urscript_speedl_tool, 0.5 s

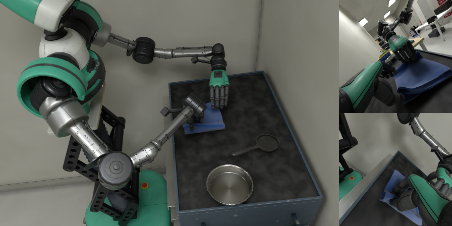R -23 847 810, 0 100 0, -8 0 100, 5, tips 15 32 125, 22 52 126, 4 52 126, -12 47 122, -28 49 109. L 81 830 900, -6 91 -42, 11 43 90, 62, tips 15 -8 124, 21 -85 125, 4 -85 125, -12 -86 121, -28 -88 110. Camera 889, -9 69 72, 99 13 0

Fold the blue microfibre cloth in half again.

speedl(in_tool([0.000, 0.000, 0.000, 0.00, 0.00, 0.00]), a=5) # right
rq_move(255) # right
set_thumb([0.000, 0.000, 0.000]) # right
set_index([0.000, 0.000, 0.000]) # right
set_middle([0.000, 0.000, 0.000]) # right
set_ring([0.000, 0.000, 0.000]) # right
set_little([0.000, 0.000, 0.000]) # right
speedl(in_tool([-0.001, 0.012, 0.004, -0.14, 0.00, 0.00]), a=5) # left
rq_move(139) # left
set_thumb([0.000, -0.015, 0.000]) # left
set_index([0.000, 0.017, 0.000]) # left
set_middle([0.000, 0.017, 0.000]) # left
set_ring([0.000, 0.017, 0.000]) # left
set_little([0.000, 0.012, 0.000]) # left
